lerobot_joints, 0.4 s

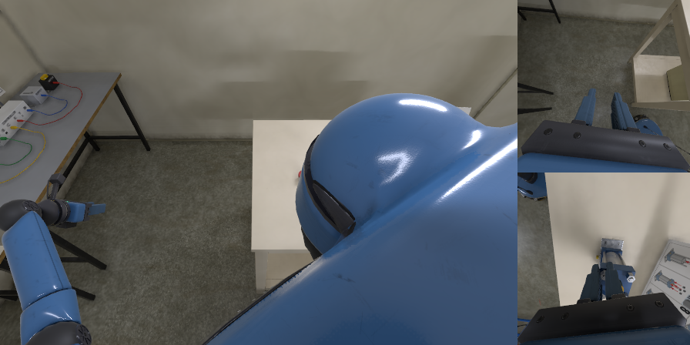R joints 94 33 73 0 -106 27, 42 -758 168, 0 1 -100, 86 -51 0, 12. L joints -10 40 60 26 -77 132, 722 10 207, 31 -48 -82, -84 -54 0, 30. Torso joints 842. Base. Head -48 52. Camera 81 -56 876, 41 -46 -79, -74 -67 0
{"right_j1.pos": 94.0, "right_j2.pos": 33.3, "right_j3.pos": 72.8, "right_j4.pos": 0.0, "right_j5.pos": -106.4, "right_j6.pos": 26.6, "right_grip.pos": 13, "left_j1.pos": -9.8, "left_j2.pos": 40.3, "left_j3.pos": 60.2, "left_j4.pos": 25.7, "left_j5.pos": -76.7, "left_j6.pos": 132.1, "left_grip.pos": 32, "t1.pos": 842.5, "forward.pos": 0.0, "left.pos": 0.0, "turn_left.pos": 0.0, "pan.pos": -48.1, "tilt.pos": 52.0}

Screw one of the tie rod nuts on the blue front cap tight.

{"right_j1.pos": 93.5, "right_j2.pos": 34.4, "right_j3.pos": 70.8, "right_j4.pos": -0.1, "right_j5.pos": -105.1, "right_j6.pos": 81.0, "right_grip.pos": 0, "left_j1.pos": -9.8, "left_j2.pos": 40.4, "left_j3.pos": 60.2, "left_j4.pos": 25.6, "left_j5.pos": -76.7, "left_j6.pos": 132.1, "left_grip.pos": 32, "t1.pos": 842.5, "forward.pos": 0.1, "left.pos": -0.1, "turn_left.pos": 0.0, "pan.pos": -48.0, "tilt.pos": 52.0}
